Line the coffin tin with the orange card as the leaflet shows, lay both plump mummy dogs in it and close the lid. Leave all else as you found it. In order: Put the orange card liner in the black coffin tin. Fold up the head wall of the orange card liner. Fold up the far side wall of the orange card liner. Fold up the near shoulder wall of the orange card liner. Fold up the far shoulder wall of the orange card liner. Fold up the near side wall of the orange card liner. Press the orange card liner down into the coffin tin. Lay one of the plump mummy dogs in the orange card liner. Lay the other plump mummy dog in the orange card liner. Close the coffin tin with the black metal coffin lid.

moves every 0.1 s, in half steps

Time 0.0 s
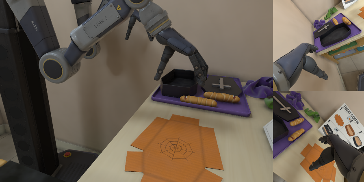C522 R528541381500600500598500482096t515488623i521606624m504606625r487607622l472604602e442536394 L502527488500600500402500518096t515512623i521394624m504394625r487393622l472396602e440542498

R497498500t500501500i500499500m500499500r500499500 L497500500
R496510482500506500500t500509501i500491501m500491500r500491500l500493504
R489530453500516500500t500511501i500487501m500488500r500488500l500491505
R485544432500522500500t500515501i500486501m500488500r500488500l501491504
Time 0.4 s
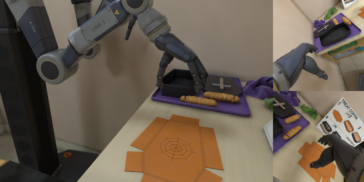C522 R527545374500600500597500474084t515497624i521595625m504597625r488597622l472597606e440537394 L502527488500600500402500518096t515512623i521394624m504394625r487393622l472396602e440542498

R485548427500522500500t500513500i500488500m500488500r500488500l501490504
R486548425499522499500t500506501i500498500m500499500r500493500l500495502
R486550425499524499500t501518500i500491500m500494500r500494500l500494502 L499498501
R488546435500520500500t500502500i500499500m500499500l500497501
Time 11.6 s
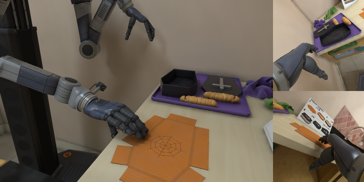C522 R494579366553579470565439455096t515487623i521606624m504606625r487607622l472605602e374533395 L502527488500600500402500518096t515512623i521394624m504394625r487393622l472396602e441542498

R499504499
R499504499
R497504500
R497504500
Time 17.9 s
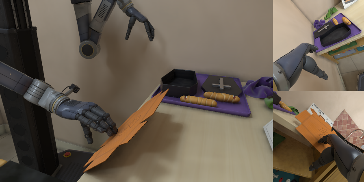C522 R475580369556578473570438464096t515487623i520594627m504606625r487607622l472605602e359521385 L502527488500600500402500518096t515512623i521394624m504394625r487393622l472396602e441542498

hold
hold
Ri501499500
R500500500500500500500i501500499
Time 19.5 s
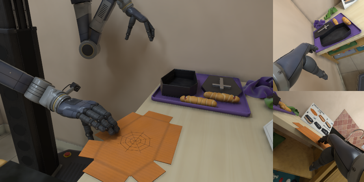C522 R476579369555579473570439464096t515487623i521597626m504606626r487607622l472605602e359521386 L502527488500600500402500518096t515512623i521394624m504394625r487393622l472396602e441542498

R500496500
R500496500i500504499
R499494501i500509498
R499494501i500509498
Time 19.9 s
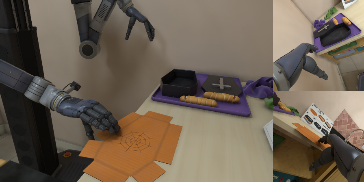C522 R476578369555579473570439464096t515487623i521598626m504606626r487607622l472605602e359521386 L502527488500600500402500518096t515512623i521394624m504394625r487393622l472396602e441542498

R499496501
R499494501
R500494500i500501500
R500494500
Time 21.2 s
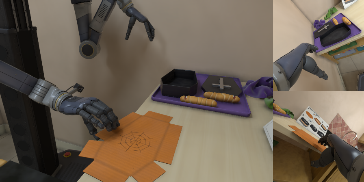C522 R478576368561571465562430464073t515503624i521590625m504592625r488593622l472595607e361522385 L502527488500600500402500518096t515512623i521394624m504394625r487393622l472396602e441542498

R507496498491506489500t500512500i500488500m500488500r500489500l501489503
R506496500493508487500t500507500i500495500m500495500r500490500l500490502
R506496500493508487500t500504500i500496500m500495500r500495500l500494500
R506496500491508489500t500508500i500496500m500498500r500497500
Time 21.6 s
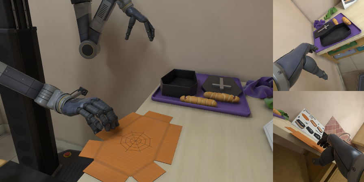C522 R479575367565563457553422466054t515512624i521581625m504582625r488582622l473583609e364525386 L502527488500600500402500518096t515512623i521394624m504394625r487393622l472396602e441542498

R506494500491506489500t500501500i500498500m500497500
R504496499493506487500t500508500i500495500m500498500
R506496500493508487500t500497500i500501500m500499500
R507496501491508489500
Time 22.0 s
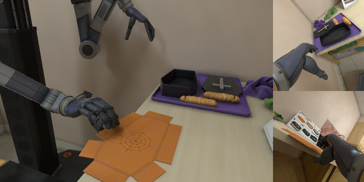C522 R481573367567554450544416468047t515517624i521578625m504580625r488581622l473583609e368529386 L502527488500600500402500518096t515512623i521394624m504394625r487393622l472396602e441542498

R506498500491506489500
R503498500494504492500
hold
hold
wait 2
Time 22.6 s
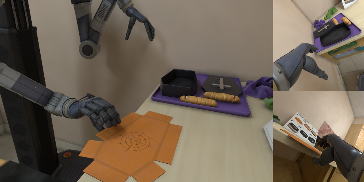C522 R482573367569549447539413470052t515513624i521580625m504580625r488581622l473583609e371531387 L502527488500600500402500518096t515512623i521394624m504394625r487393622l472396602e441542498

hold
R497500500
hold
R497500500
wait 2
R499498499t500505500i500495500m500495500r500495500l500494500
R499496499501500501500
Rt500505500i500495500m500495500r500495500l500494500
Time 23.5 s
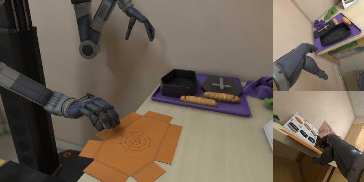C522 R482573367568550447540414469044t515517624i521576625m504576625r488577622l473578609e371530387 L502527488500600500402500518096t515512623i521394624m504394625r487393622l472396602e441542498

R500498500t500504500i500495500m500495500r500495500l500494500
Rt500504500i500495500m500495500r500494500l500494500
Rt500504500i500495500m500495500r500494500l500494500
Rt500504500i500495500m500495500r500494500l500495500
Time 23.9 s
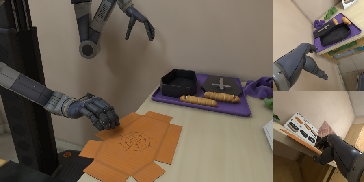C522 R482573367568550447540414469034t515522624i521570625m504570625r488571622l473571609e371530387 L502527488500600500402500518096t515512623i521394624m504394625r487393622l472396602e441542498

Rt500504500i500495500m500495500r500494500l500495500
Rt500504500i500495500m500495500r500494500l500495500
Rt500504500i500494500m500495500r500494500l500495500
Rt500504500i500494500m500495500r500494500l500495500
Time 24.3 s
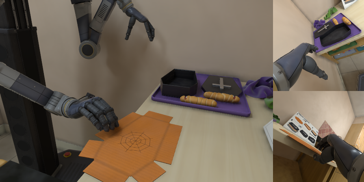C522 R482573367568550447540414469023t515526624i521564626m504564625r488563622l472565609e371530387 L502527488500600500402500518096t515512623i521394624m504394625r487393622l472396602e441542498

Rt500505500i500494500m500495500r500494500l500496500
Rt500505500i500494500m500495500r500494500l500496500
Rt500505500i500494500m500495500r500494500l500496500
Rt500505500i500494500m500495500r500494500l500496500
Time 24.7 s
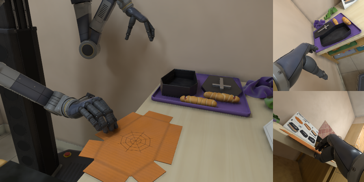C522 R482573367568550447540414469011t515532624i521557626m504558625r488556622l472560609e371530387 L502527488500600500402500518096t515512623i521394624m504394625r487393622l472396602e441542498

Rt500505500i500494500m500495500r500494499l500495500
Rt500505500i500495500m500495500l500495500
Rt500505500m500495500l500495500
Rt500505498i500496498m500500499r500496500l500494500
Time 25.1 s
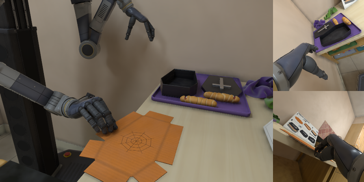C522 R482573367568550447540414469002t515536625i521553626m504553626r488551621l472554609e371530387 L502527488500600500402500518096t515512623i521394624m504394625r487393622l472396602e441542498

Rt501513495i500491496m500499498
Rt502520491i499488494m500497497
Rt502521491i499488494m500496498r501497498
Rt502520492i498488495r501495498l501499500
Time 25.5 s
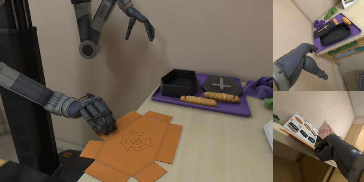C522 R482573367568550447540413470000t515538623i521551625m504552624r487550622l472550609e371530387 L502527488500600500402500518096t515512623i521394624m504394625r487393622l472396602e441542498

hold
Rr501496498
Rr501495498
Ri501488495
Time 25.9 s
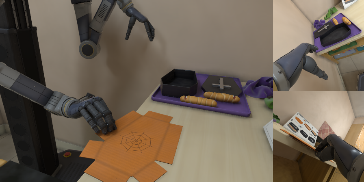C522 R482573367568550447540413470000t515538623i519551625m504552624r488550622l473550609e371530387 L502527488500600500402500518096t515512623i521394624m504394625r487393622l472396602e441542498

hold
R497500500501502501500
R501496499509502508500
R503490497516500515500
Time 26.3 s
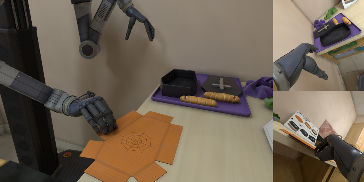C522 R482572366566555448543416466000t516538623i522551625m504551624r487550622l473549609e370530388 L502527488500600500402500518096t515512623i521394624m504394625r487393622l472396602e441542498

R503488497519500521500e475486520
R503490497517500522500e479488527
R503492497517500522500
R503494497519500521500
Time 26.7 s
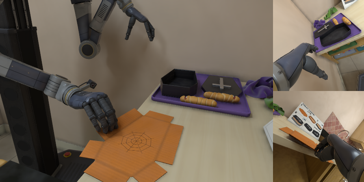C522 R483571366555571456556430456000t516538623i522551625m504551624r487550622l473549609e366528393 L502527488500600500402500518096t515512623i521394624m504394625r487393622l472396602e441542498

R503494497519500521500
R503492497517500522500
R504492496517500522500t502519493r501494497
R506494494517500520500
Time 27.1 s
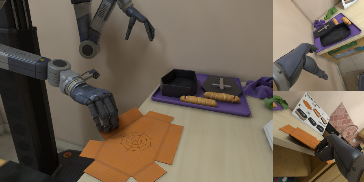C522 R483570365542584467566446448000t516538624i522551625m504551623r487549622l473549609e366528400 L502527488500600500402500518096t515512623i521394624m504394625r487393622l472396602e441542498

R504494493517500520500
R506496494517500522500
R507496496519500524500
R506496497520500522500
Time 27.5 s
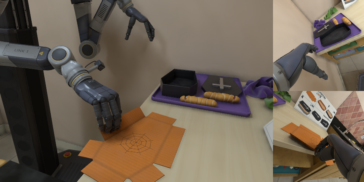C522 R484569364528594478573465442000t516538624i522551625m504551623r487548621l473549609e371531397 L502527488500600500402500518096t515512623i521394624m504394625r487393622l472396602e441542498

R504496496519500521500
R504498496517500522500
R506498497517500522500
R504498499516500521500
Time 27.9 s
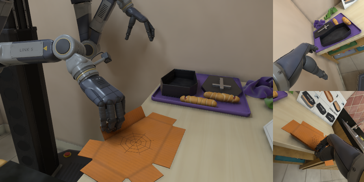C522 R485569364512599491578485439000t516538624i522551625m504551623r487548621l473549609e380536396 L502527488500600500402500518096t515512623i521394624m504394625r487393622l472396602e441542498

R503500500510498513500
R500500500
hold
hold
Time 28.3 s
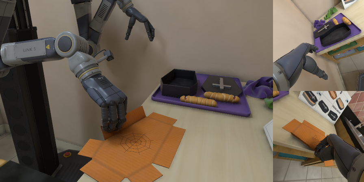C522 R486569364509599494579489439000t516538624i522551625m504551623r488548621l473549609e385538396 L502527488500600500402500518096t515512623i521394624m504394625r487393622l472396602e440542498

hold
hold
hold
R501500496509502511500
R504500493516502521500
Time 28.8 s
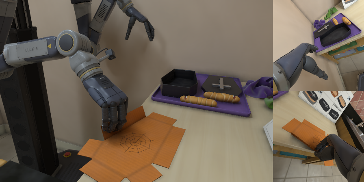C522 R486569364503600497579496438000t516538624i522551625m504551623r488548621l473549609e387539397 L502527488500600500402500518096t515512623i521394624m504394625r487393622l472396602e440542498

R506500491517500522500
R507500493517500522500
R506502494517500520500
R503502497514500517500
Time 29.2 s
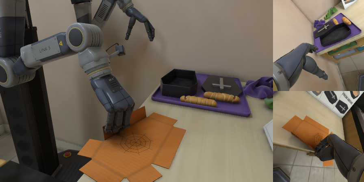C522 R487569363488599510578515439000t516538624i522551625m504551623r488547621l473549609e403542399 L502527488500600500402500518096t515512623i521394624m504394625r487393622l472396602e441542498

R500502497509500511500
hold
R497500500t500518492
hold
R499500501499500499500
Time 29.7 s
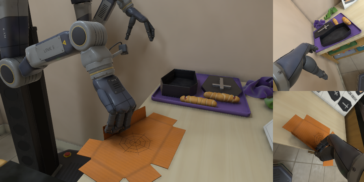C522 R487569363485598513577520440000t516538624i522551625m504551623r488547621l473549609e408543399 L502527488500600500402500518096t515512623i521394624m504394625r487393622l472396602e440542498

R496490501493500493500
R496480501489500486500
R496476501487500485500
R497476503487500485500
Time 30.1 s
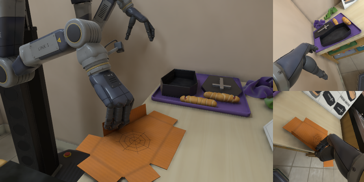C522 R487566363493600506578509439000t516538623i522551625m504550623r488547621l473549609e402542399 L502527488500600500402500518096t515512623i521394624m504394625r487393622l472396602e440542498

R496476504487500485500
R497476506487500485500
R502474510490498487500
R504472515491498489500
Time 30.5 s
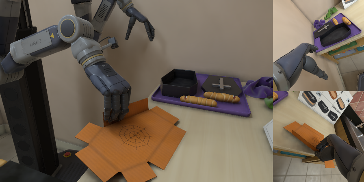C522 R487560364504600496579495439000t516539623i522551625m504550623r488547620l473549609e394541398 L502527488500600500402500518096t515512623i521394624m504394625r487393622l472396602e441542498

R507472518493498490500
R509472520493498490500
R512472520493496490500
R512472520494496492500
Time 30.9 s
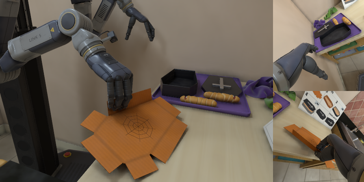C522 R490554367511599491580486441000t516539623i522551625m504550623r488547620l473549609e392541396 L502527488500600500402500518096t515512623i521394624m504394625r487393622l472396602e441542498

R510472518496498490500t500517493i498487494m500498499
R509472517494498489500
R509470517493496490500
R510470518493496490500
